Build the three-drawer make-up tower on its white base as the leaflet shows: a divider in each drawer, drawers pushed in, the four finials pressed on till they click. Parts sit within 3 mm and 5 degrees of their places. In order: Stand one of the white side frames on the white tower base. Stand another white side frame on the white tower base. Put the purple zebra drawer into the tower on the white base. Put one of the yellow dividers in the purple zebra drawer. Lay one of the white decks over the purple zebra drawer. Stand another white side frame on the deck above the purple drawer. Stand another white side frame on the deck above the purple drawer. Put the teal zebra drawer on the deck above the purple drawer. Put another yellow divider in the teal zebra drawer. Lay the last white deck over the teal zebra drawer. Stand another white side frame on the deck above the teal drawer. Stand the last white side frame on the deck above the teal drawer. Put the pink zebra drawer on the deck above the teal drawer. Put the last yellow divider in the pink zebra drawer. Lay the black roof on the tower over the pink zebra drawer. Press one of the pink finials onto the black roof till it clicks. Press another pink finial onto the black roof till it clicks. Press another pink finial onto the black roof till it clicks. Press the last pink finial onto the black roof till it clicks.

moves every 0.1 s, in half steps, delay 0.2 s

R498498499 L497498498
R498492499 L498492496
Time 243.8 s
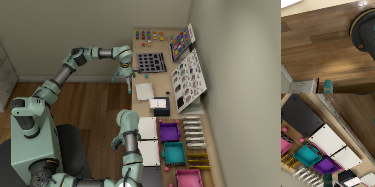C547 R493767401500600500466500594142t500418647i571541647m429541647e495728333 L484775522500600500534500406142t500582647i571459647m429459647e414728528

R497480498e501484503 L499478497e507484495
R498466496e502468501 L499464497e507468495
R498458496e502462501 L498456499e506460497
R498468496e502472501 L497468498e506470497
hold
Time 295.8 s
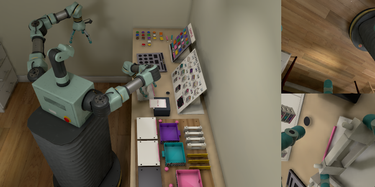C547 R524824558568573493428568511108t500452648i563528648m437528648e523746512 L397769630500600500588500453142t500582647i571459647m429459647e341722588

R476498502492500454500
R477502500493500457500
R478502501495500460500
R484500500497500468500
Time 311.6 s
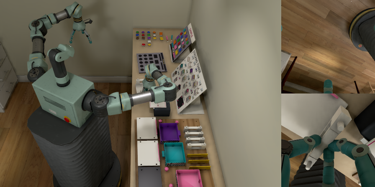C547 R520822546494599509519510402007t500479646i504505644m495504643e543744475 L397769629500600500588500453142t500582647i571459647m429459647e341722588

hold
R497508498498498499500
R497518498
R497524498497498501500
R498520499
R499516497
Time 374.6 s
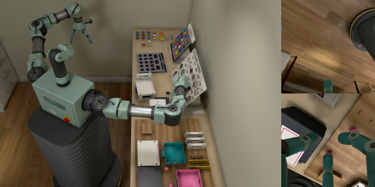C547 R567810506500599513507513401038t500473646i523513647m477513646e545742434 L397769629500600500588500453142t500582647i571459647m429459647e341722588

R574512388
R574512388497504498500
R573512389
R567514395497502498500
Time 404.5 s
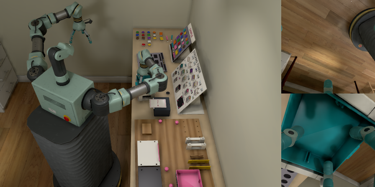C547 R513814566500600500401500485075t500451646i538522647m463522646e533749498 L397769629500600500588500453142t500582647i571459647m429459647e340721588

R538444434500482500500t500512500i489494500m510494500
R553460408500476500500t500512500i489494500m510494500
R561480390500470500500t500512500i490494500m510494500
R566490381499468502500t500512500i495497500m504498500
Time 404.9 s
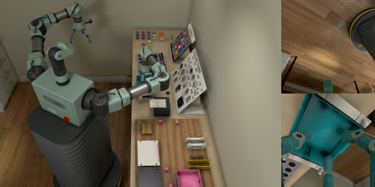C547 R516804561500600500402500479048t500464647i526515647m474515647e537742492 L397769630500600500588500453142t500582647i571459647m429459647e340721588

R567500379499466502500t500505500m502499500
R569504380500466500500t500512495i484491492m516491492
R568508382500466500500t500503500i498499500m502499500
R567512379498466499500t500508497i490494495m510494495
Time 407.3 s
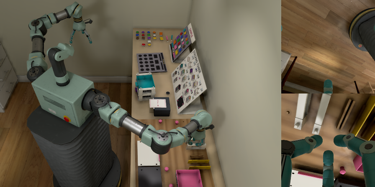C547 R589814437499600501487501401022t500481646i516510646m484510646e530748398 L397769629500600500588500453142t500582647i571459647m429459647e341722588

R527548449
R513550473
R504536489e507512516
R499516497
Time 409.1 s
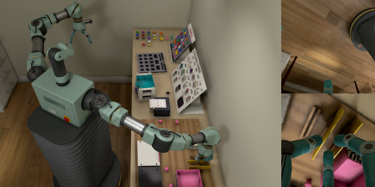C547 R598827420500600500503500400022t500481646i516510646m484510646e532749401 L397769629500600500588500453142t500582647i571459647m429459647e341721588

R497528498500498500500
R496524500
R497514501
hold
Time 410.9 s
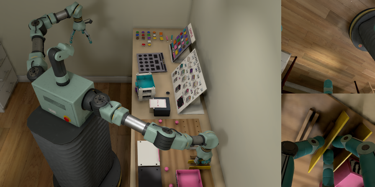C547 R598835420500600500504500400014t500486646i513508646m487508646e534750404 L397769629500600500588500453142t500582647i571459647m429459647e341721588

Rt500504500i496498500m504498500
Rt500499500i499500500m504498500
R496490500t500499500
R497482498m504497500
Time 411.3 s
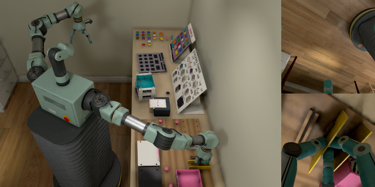C547 R598835420500600500504500400006t500489647i509506647m490506647e534750404 L397769629500600500588500453142t500582647i571459647m429459647e341721588

R497466498i501500500m504497500
R498452499m504497500
R497432501t500508496i491494495m507495495
R497414501t500520489i477486483m521487483
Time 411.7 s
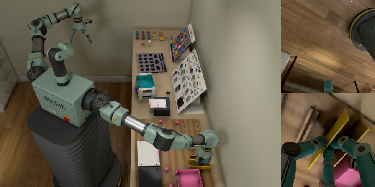C547 R598832420500600500504500400005t500487647i509506647m493505647e534750403 L397769629500600500588500453142t500582647i571459647m429459647e341721588

R493406505t500529480i466480469m531481468
R489414515t500530478i466480466m533480465
R482434527e494498494
R477460535t500528480
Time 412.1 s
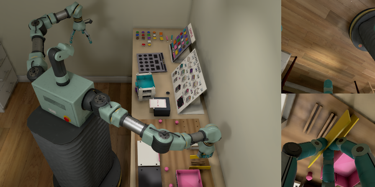C547 R598817421500600500504500400000t500491646i506504645m496503645e531748399 L397769629500600500588500453142t500582647i571459647m429459647e341721588

R478478534
Rt500528480
hold
hold
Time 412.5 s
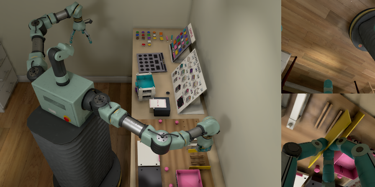C547 R595811426500600500504500400000t500491645i506504645m496503645e530748397 L397769629500600500588500453142t500582647i571459647m429459647e341721588

hold
B504503500
B514510500
B527518500
B536525500
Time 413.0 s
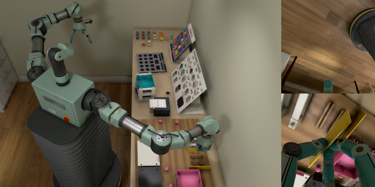C547 R594811427500600500504500400000t500491645i506504645m496503645e530748398 L397768629500600500588500453142t500582647i571459647m429459647e341721589

R497494514 B539527500
B535524500
B524516500
hold
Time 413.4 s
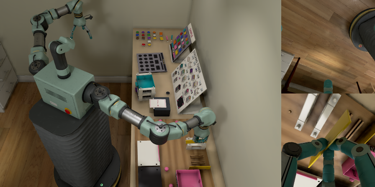C547 R592811444500600500504500400000t500491645i506504645m496503645e528748414 L395769647500600500588500453142t500582647i571459647m429459647e339722605

hold
hold
hold
hold
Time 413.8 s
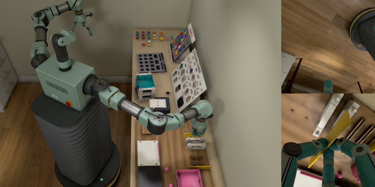C547 R591810451500600500504500400000t500491645i506504645m496503645e527748421 L394769654500600500588500453142t500582647i571459647m429459647e337721612

hold
R496494507498500499500
hold
hold
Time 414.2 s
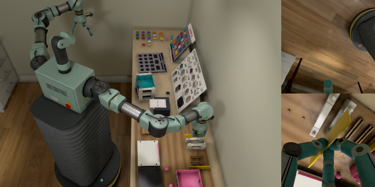C547 R592811451500600500504500400000t500491645i506504645m496503645e528748421 L395769654500600500588500453142t500582647i571459647m429459647e339722612

hold
hold
hold
R489482515500504500500
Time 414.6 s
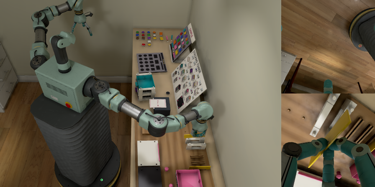C547 R592811450500600500504500400000t500491645i506504645m496503645e527748421 L395768653500600500588500453142t500582647i571459647m429459647e338721612

R478472527500508500500
R461468552501520503500
R447474573502528504500
R436478595503536506500 L497496498
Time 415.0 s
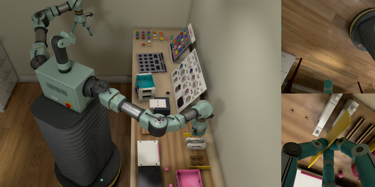C547 R590809453500600500502500400000t500491645i506504645m496503645e527747421 L395769653500600500588500453142t500582647i571459647m429459647e338721612

R429480604503538506500
R427480608503538506500
R427480608503538506500
R427478608503540506500e521502535
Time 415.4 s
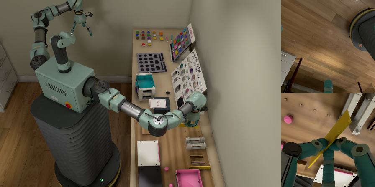C547 R581805468497600501483501401000t500491645i506504645m496503645e528747422 L395769653500600500588500453142t500582647i571459647m429459647e338721612

R427478608503540506500
R425480607503540506500
R425480607505540507500
R427480608505540507500
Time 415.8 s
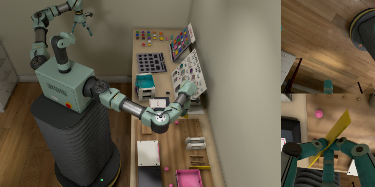C547 R568802487494600504460501408000t500491645i506504645m496503645e531747426 L395769653500600500588500453142t500582647i571459647m429459647e338722612

R427480608505540507500
R427480608503540506500e531482571
R425482607503540506500e530478577
R425482607503540506500e527476582
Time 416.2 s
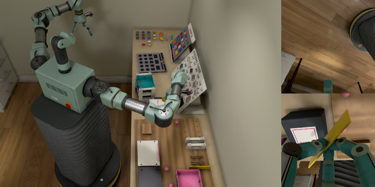C547 R555799506492599508439501421000t500491645i506504645m496503645e536745435 L395769653500600500588500453142t500582647i571459647m429459647e338722612

R425484607503540506500e526480587
R425486607504540505500e523482592
R425488607506540506500
R427488608507540504500
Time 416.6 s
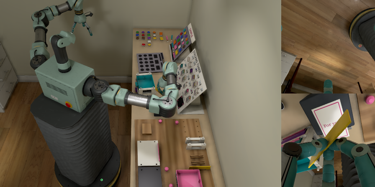C547 R542797526491599511422500437000t500491645i505504645m496503645e541742449 L395769653500600500588500453142t500582647i571459647m429459647e338721612

R425490607507540504500
R425492607508540502500
R428496602508538502500
R439510587505534503500
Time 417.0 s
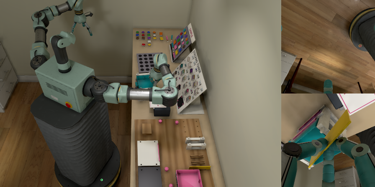C547 R529795545492598516409499458000t500491645i505504645m496503645e544739465 L395769653500600500588500453142t500582647i571459647m429459647e338721612

R452526567505526503500
R470542540503516502500
R485546519
R495534504
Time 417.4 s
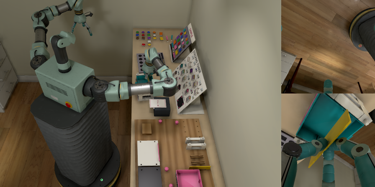C547 R518797562494598521403499478000t500491645i505504645m496503645e544740482 L394769653500600500588500453142t500582647i571459647m429459647e338721612

hold
hold
hold
R498498499
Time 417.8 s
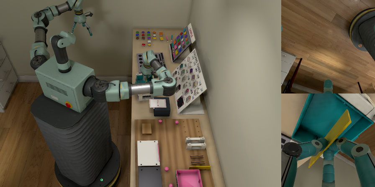C547 R517804564494597522402499481000t500491645i505504645m496503645e544744485 L395769653500600500588500453142t500582647i571459647m429459647e338721612

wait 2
R499498497
hold
R499500497
hold
R501498498
hold
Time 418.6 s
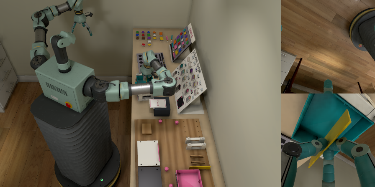C547 R517804564494597522402499480000t500491645i505504645m496503645e544744485 L395769653500600500588500453142t500582647i571459647m429459647e338721612

hold
R498502499502502501500
R497508498
R497512498503502499500
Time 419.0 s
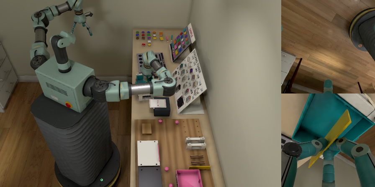C547 R517804564494597522402499480000t500491645i505504645m496503645e544744484 L395769653500600500588500453142t500582647i571459647m429459647e338721612

R499510497
R499508495
R500508493
R499508495497500501500
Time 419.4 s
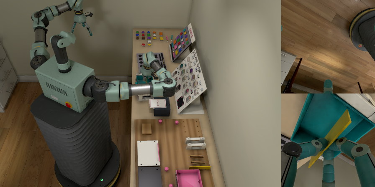C547 R517806564495597524402499482000t500491645i505504645m496503645e544745484 L395769653500600500588500453142t500582647i571459647m429459647e338721612

R499508497496500500500e500496516
R498506503491500499500
R497506505488500498500
R497506505
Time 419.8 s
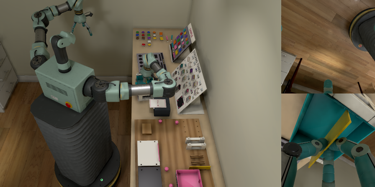C547 R517808564495597522402499482000t500491645i505504645m496503645e544746484 L395769653500600500588500453142t500582647i571459647m429459647e338721612

hold
R500502500
R501500498
R503500499
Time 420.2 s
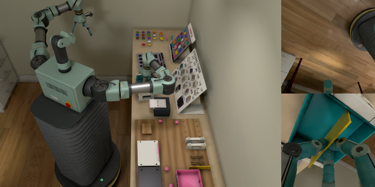C547 R517809565495598517402499482000t500491645i505504645m496503645e543745488 L394769653500600500588500453142t500582647i571459647m429459647e338721612

R503498499
R503498499
hold
R499500497
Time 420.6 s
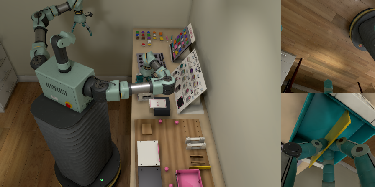C547 R517810565495598517402499482000t500491645i505504645m496503645e543745488 L394769653500600500588500453142t500582647i571459647m429459647e338721612

R497500498
hold
R497500498
hold
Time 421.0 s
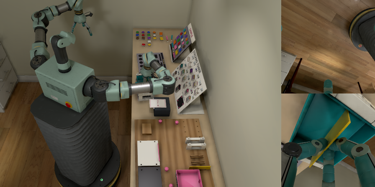C547 R517810565495598517402499482000t500491645i505504645m496503645e543745488 L394769653500600500588500453142t500582647i571459647m429459647e338721612

hold
hold
R499482497
R499468497
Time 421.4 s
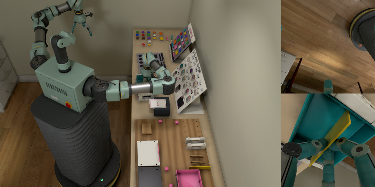C547 R517810565496598517402499482000t500491645i505504645m496503645e543745488 L395769653500600500588500453142t500582647i571459647m429459647e338721612

R499460497504502500500
R498468496509502501500
R498480496515502502500
R499488495519502504500
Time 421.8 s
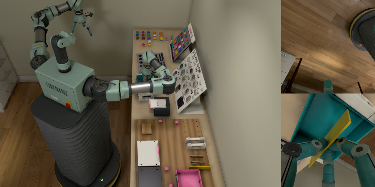C547 R517806565496598518402499482000t500491645i505504645m496503645e543743488 L395769653500600500588500453142t500582647i571459647m429459647e338721612

R499494495514500503500
R499498495508500502500
hold
R498498499
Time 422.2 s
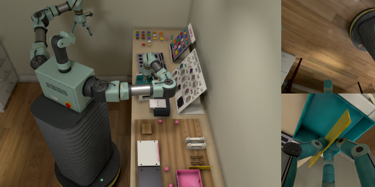C547 R517804564494596527402499483000t500491645i505504645m496503645e544744482 L395769653500600500588500453142t500582647i571459647m429459647e338721612

hold
hold
R497502501498500499500
R496510500495500497500
R496512500
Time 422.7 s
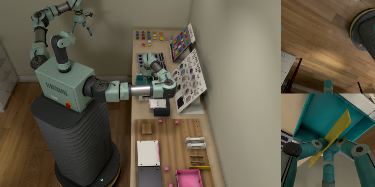C547 R517804564494596527402499483000t500491645i505504645m496503645e544745481 L395769653500600500588500453142t500582647i571459647m429459647e338721612

R497512498
R498508496
R500508493
R500506493498500499500
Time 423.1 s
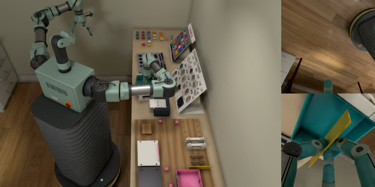C547 R517806565495597525401499483000t500491645i505504645m496503645e544745483 L395769653500600500588500453142t500582647i571459647m429459647e338721612

R499508497496500500500
R498508503491498499500
R498508508488500498500
R497506505
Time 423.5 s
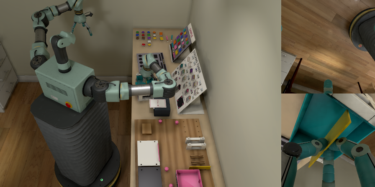C547 R517808564495597524402499483000t500491645i505504645m496503645e544746483 L395769653500600500588500453142t500582647i571459647m429459647e338721612

R499504502
hold
R501500498
R503498499
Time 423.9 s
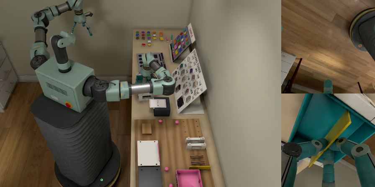C547 R517810565496598519401499483000t500491645i505504645m496503645e543745488 L395769653500600500588500453142t500582647i571459647m429459647e338721612

R503498499
R503498499
hold
R501500498
